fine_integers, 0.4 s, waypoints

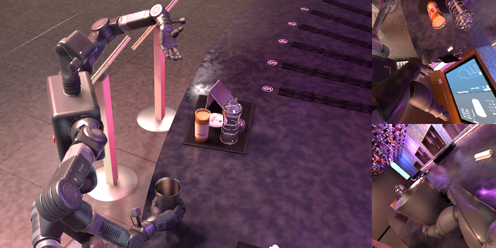R 242 -390 1083, 36 92 -15, 93 -37 1, 66, tips 16 8 124, 20 88 125, 4 88 125, -13 88 122, -28 85 109. L 443 114 1427, 14 -93 33, 18 36 92, 96, tips 15 12 123, 21 -106 124, 4 -106 125, -13 -107 122, -28 -104 102. Camera -56 -1394 2239, 27 75 -61, 95 -31 3
24186,-39022,108275,-16092,-11031,-13883,6561,1551,752,12418,2030,8848,12510,366,8780,12518,-1306,8766,12186,-2805,8542,10916,44252,11409,142666,12087,2371,-762,9600,1506,1197,12309,2111,-10565,12424,396,-10619,12530,-1256,-10690,12154,-2815,-10437,10222

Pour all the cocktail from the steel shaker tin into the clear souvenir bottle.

30131,-36225,111151,-16119,-11609,-13968,5105,1777,4977,11518,1989,6322,12231,396,7482,12310,-1255,8236,12176,-2705,8332,10927,44898,11789,141887,10177,4904,-1292,9600,1504,1196,12310,2112,-10563,12425,396,-10616,12531,-1257,-10692,12153,-2815,-10436,10223
